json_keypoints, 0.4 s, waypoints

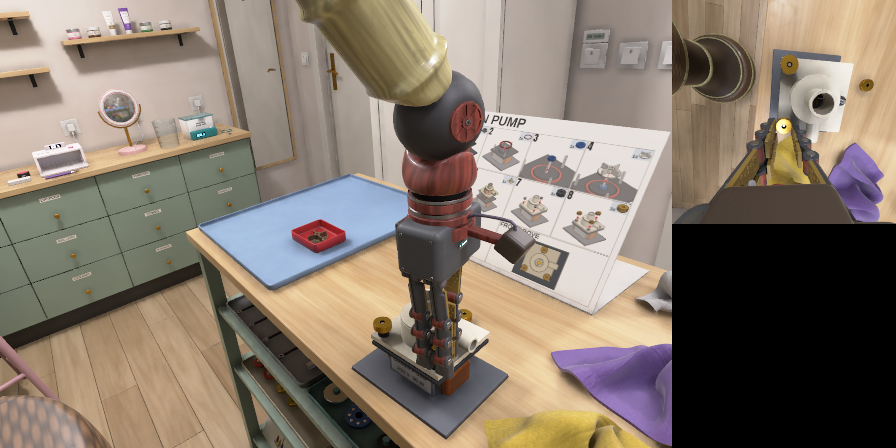R 535 -125 101, 1 -1 -100, 99 15 1, 22. Camera 209 -385 466, 54 73 -42, 77 -63 -11
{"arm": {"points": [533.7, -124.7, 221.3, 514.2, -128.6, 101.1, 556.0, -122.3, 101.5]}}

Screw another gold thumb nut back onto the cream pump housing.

{"arm": {"points": [526.0, -122.8, 221.6, 514.3, -110.5, 101.5, 540.0, -135.6, 101.8]}}
